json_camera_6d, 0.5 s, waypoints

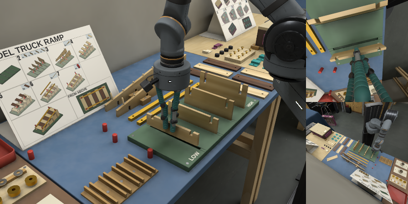R 53 70 921, 1 87 49, 99 7 -14, 15. Base. Camera 572, 0 -87 -50
{"arm": {"position": [0.053, 0.070, 0.921], "rotation": [0.159, -0.481, 0.862, 0.987, 0.069, -0.144], "gripper": 0.015}, "base": [0.000, 0.000, 0.000]}

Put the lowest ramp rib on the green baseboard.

{"arm": {"position": [0.063, 0.073, 0.936], "rotation": [0.161, -0.495, 0.854, 0.987, 0.073, -0.143], "gripper": 0.000}, "base": [0.000, 0.000, 0.000]}
